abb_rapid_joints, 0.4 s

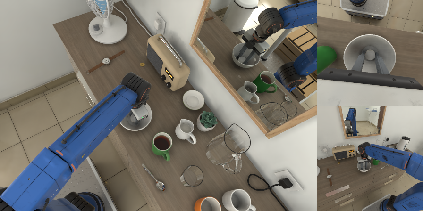R joints -24 -6 110 0 75 24, 700 119 22, 0 0 -100, 0 100 0, 37. Camera 507 -200 952, 31 31 -90, 83 -54 10
MoveAbsJ [-23.8,-6.0,110.3,0.0,75.4,23.7], vmax, fine, tool0;
g_MoveTo 37.0;

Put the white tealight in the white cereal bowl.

MoveAbsJ [-23.8,-6.1,110.4,0.0,75.4,23.7], vmax, fine, tool0;
g_MoveTo 44.0;
